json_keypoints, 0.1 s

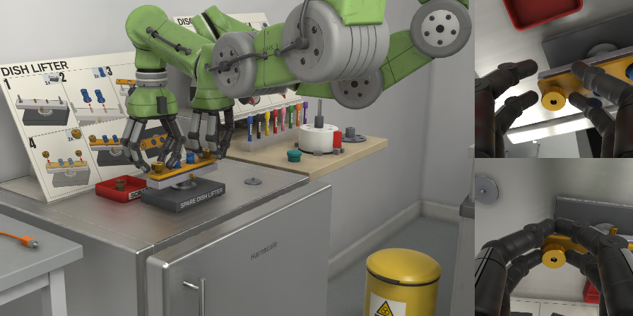R 490 -115 89, 0 0 -100, -4 100 0, 0, tips 18 -4 146, 18 7 146, -18 18 146, -18 -18 146. L 539 22 91, 0 0 -100, -42 -91 0, 32, tips 18 24 147, 18 -24 146, -18 -24 147, -18 24 147. Base. Camera -214 927 422, 51 -82 -27, -85 -53 1
{"right": {"points": [490.6, -114.4, 209.5, 490.6, -124.8, 89.5, 489.8, -104.8, 89.5], "thumb": [18.4, -4.4, 145.7], "index": [18.4, 6.5, 145.9], "middle": [-18.4, 17.7, 146.1], "ring": [-18.4, -18.2, 146.4]}, "left": {"points": [538.7, 21.0, 211.3, 527.7, -2.0, 91.3, 549.3, 45.1, 91.4], "thumb": [18.3, 24.0, 146.6], "index": [18.4, -23.8, 146.4], "middle": [-18.4, -24.4, 146.6], "ring": [-18.4, 24.4, 146.5]}, "base": [0.0, 0.0, 0.000]}

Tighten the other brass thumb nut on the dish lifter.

{"right": {"points": [490.6, -114.2, 209.9, 490.6, -124.9, 90.0, 489.8, -104.4, 89.9], "thumb": [18.4, 4.6, 141.4], "index": [18.4, -6.6, 139.3], "middle": [-18.4, 4.9, 141.3], "ring": [-18.4, -4.0, 141.1]}, "left": {"points": [539.5, 25.4, 211.6, 535.4, -0.1, 91.6, 544.6, 51.0, 91.6], "thumb": [18.3, 24.1, 146.6], "index": [18.4, -23.3, 146.4], "middle": [-18.4, -24.7, 146.6], "ring": [-18.4, 24.6, 146.7]}, "base": [0.0, -0.1, 0.000]}
